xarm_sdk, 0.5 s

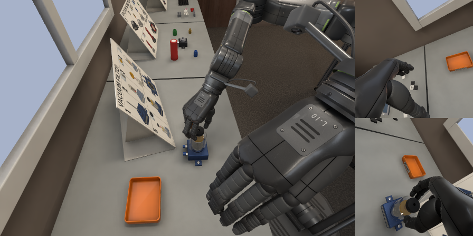R 507 -271 977, -1 -1 -100, 96 29 -1, 44, tips 15 17 124, 24 76 126, 6 76 125, -10 40 66, -21 40 59. L 583 -15 1200, 0 0 -100, -100 0 0, 96, tips 15 12 123, 21 -106 124, 4 -106 125, -13 -107 122, -28 -104 102. Camera 716 47 1457, -26 -62 -74, -91 42 -3
right.set_servo_cartesian([507.1, -270.9, 977.0, -179.3, 0.1, 107.1])
right.set_gripper_position(392)
right.move_thumb(14.7, 17.0, 123.8)
right.move_index(23.6, 76.3, 125.6)
right.move_middle(6.4, 76.3, 125.2)
right.move_ring(-9.8, 40.5, 66.1)
right.move_little(-21.3, 39.6, 59.2)
left.set_servo_cartesian([583.1, -15.3, 1200.5, -179.9, 0.1, -90.0])
left.set_gripper_position(850)
left.move_thumb(15.0, 12.0, 123.1)
left.move_index(21.1, -105.6, 124.2)
left.move_middle(4.0, -106.2, 125.3)
left.move_ring(-12.6, -106.9, 121.5)
left.move_little(-28.1, -104.4, 102.2)

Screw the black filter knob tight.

right.set_servo_cartesian([508.1, -272.7, 977.6, -179.5, 0.0, 148.5])
right.set_gripper_position(394)
right.move_thumb(14.8, 16.9, 123.8)
right.move_index(23.3, 76.4, 125.5)
right.move_middle(6.4, 76.8, 125.4)
right.move_ring(-9.9, 40.5, 66.5)
right.move_little(-21.7, 38.8, 59.6)
left.set_servo_cartesian([583.2, -15.2, 1200.4, -179.9, 0.1, -90.0])
